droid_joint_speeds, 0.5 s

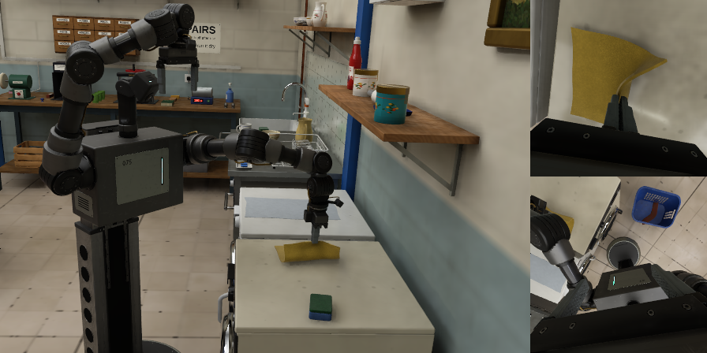R joints 161 0 -117 62 41 115 -80, 317 8 612, 0 0 -100, 0 -100 0, 110. L joints 106 -10 116 78 69 26 75, 584 403 82, -8 6 -99, 79 -60 -10, 3. Torso joints 696. Camera 1528 -956 806, -63 72 -29, 74 67 4

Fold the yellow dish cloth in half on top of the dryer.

[0.00, 0.00, 0.00, 0.00, 0.00, 0.00, 0.00, 0.00, 0.01, 0.00, -0.04, 0.10, 0.01, -0.06, -0.09, 1.00, 0.000]
